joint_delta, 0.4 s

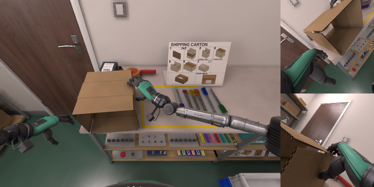R joints 52 39 -86 94 -83 -21 147, 526 36 977, 52 60 -61, 47 40 79, 84, tips 15 -3 124, 21 96 126, 4 96 125, -12 96 122, -27 95 107. L joints -55 61 30 121 78 -33 -17, 331 353 902, 5 -13 -99, -92 37 -10, 84, tips 15 3 125, 21 -96 125, 4 -96 125, -13 -97 122, -28 -97 106. Torso joints 358. Base. Head 0 45. Camera 92 0 1417, 69 0 -73, 0 -100 0

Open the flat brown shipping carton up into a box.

R498497497492498504505485t501501500i500498500m500493501r500501500l500501499 L758434364330721487285499t500500500i500500500r500500500l500500500 T502 B500500500
